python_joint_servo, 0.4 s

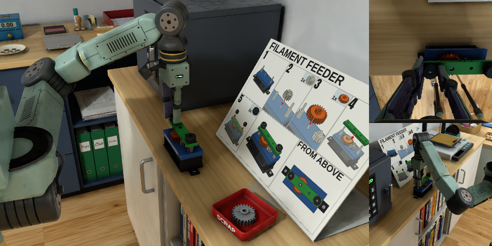R joints -86 99 60 108 71 115 149, 577 226 958, 0 0 -100, 4 -100 0, 24. Torso joints 550. Base. Camera 340 -564 1405, 27 82 -50, 95 -32 0
arm.servo_j([-1.507, 1.720, 1.041, 1.891, 1.236, 2.008, 2.603])
arm.gripper.move(0.024)
torso.move(0.550)
base.move(0.000, 0.000, 0.000)

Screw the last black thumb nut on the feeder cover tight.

arm.gripper.move(0.038)
